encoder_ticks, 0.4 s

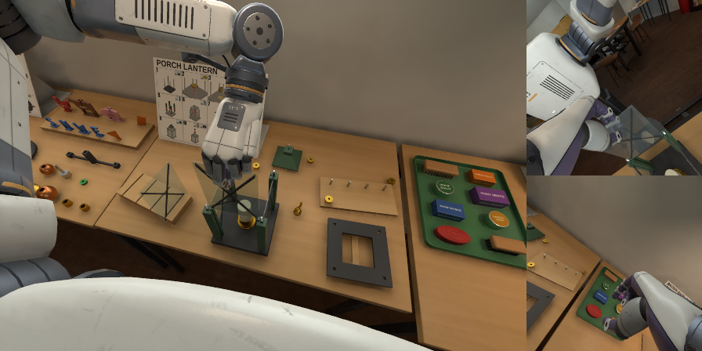R joints 90 101 -80 130 76 -66 35, 416 -407 1107, 0 0 -100, 100 -2 0, 22, tips 15 21 124, 15 73 125, 6 43 74, -10 40 66, -21 40 59. L joints 113 34 -111 111 146 -96 -117, 332 137 1113, -14 0 -99, 99 -9 -13, 0, tips 15 -39 125, 24 -54 126, 7 -52 126, -10 -43 56, -22 -41 51. Torso joints 753. Base. Head 14 55. Camera 120 17 1453, 56 14 -82, 24 -97 0
3069,3192,1141,3533,2916,1295,2442,22,15,21,124,15,73,125,6,43,74,-10,40,66,-21,40,59,3339,2440,780,3309,3711,956,713,0,15,-39,125,24,-54,126,7,-52,126,-10,-43,56,-22,-41,51,753,0,0,2048,2204,2674

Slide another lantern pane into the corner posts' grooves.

3069,3192,1141,3533,2916,1296,2442,22,15,21,124,15,73,125,6,44,74,-10,40,65,-21,40,60,3336,2438,781,3307,3710,954,711,0,15,-49,122,23,-50,124,6,-47,124,-10,-43,56,-21,-41,51,753,0,0,2048,2205,2674
